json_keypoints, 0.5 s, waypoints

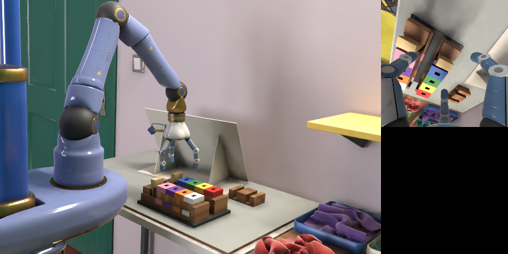R 434 -34 138, 0 -7 -100, 100 0 0, 114, tips 0 -67 147, 56 33 147, -55 32 147. Base. Camera -642 -1041 574, 73 65 -20, 67 -74 6
{"arm": {"points": [434.4, -24.6, 257.2, 367.2, -33.5, 137.5, 501.7, -33.7, 137.6], "thumb": [0.0, -67.4, 146.6], "index": [56.1, 32.5, 146.7], "middle": [-55.1, 31.6, 146.6]}, "base": [0.0, 0.0, 0.000]}

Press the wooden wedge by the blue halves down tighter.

{"arm": {"points": [434.6, -24.6, 248.0, 375.4, -33.4, 128.4, 493.5, -33.6, 128.3], "thumb": [0.0, -59.6, 146.6], "index": [48.6, 27.7, 146.7], "middle": [-47.4, 26.7, 146.5]}, "base": [0.0, -0.1, 0.000]}
